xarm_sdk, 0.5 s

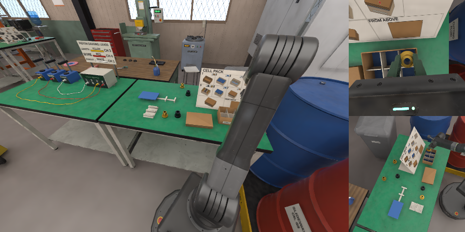R 680 53 132, 34 16 -93, 43 -90 0, 26. Base. Camera -101 50 602, 58 44 -68, 60 -80 0
arm.set_servo_cartesian([680.0, 53.1, 131.8, 180.0, -21.9, 25.7])
arm.set_gripper_position(198)
base.move(0.0, 0.0, 0.0)

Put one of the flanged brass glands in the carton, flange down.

arm.set_servo_cartesian([681.5, 53.6, 119.5, 179.8, -21.0, 25.8])
arm.set_gripper_position(0)
